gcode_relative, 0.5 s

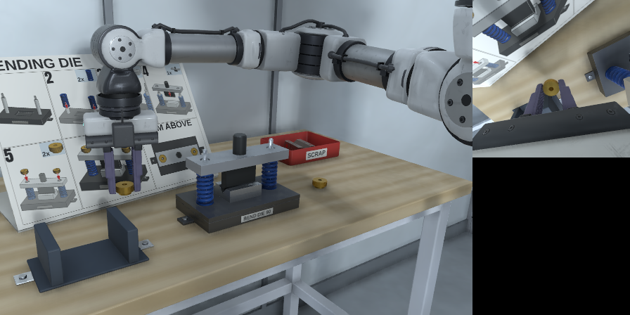R 662 307 791, 0 0 -100, -26 -97 0, 29. Base. Camera 1 538 1061, 78 -54 -31, -56 -83 2

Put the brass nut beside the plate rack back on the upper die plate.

G91 G1 X-11.5 Y-28.0 Z74.8 A-0.1 B0.1 C19.9 S15.8
